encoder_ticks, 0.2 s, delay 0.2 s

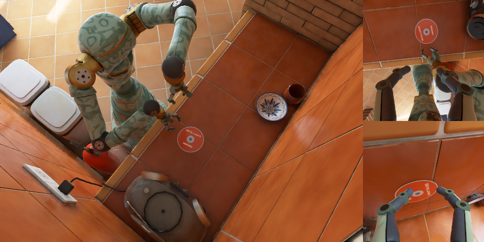R joints 49 34 -52 124 -140 91 155, 402 -55 44, 48 23 -85, -6 97 23, 32, tips 0 -20 97, 0 23 97. L joints 130 12 -99 78 -61 91 -34, 406 -28 279, 12 -4 -99, -16 -99 2, 36, tips 0 24 96, 0 -23 97. Torso joints 394. Camera 648 -319 1093, -21 26 -94, 80 60 -1
2605,2440,1456,3453,457,3084,3815,32,0,-20,97,0,23,97,3525,2179,926,2937,1353,3087,1662,36,0,24,96,0,-23,97,394

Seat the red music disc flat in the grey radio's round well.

2476,2573,1615,3528,663,2924,3757,31,0,-21,97,0,21,97,3397,2186,876,2990,1183,2911,1601,37,0,24,96,0,-24,97,394
